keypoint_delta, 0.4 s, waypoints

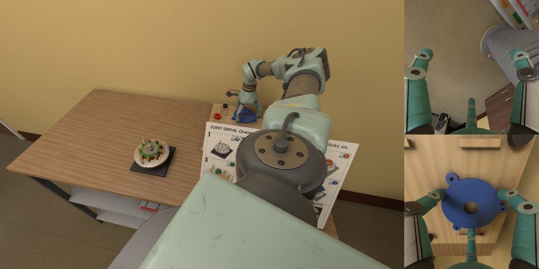R 221 589 669, 6 100 -1, 67 -3 75, 105, tips 0 -62 147, 52 29 147, -52 29 147. L -428 244 -158, 0 100 0, 53 0 85, 142, tips 0 82 147, 71 -41 147, -71 -41 147. Base. Head -58 48. Camera 628, 0 74 67, 100 0 0

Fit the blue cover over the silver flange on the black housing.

R500495501510498510489500487t500507500i488494500m512494499 L500500500500500500500500500 B500500500 E500500
